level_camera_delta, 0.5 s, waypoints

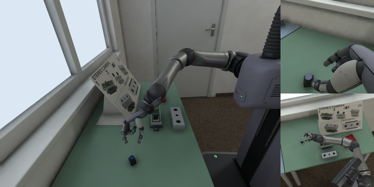R -65 383 343, -5 75 -66, -100 0 8, 21, tips 13 16 104, 12 63 105, 6 37 62, -8 34 55. Base. Camera 458, -5 49 87, 100 10 0

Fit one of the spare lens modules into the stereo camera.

R499506502500499500499t500500500i500500500m500500500r500500500 B500500500
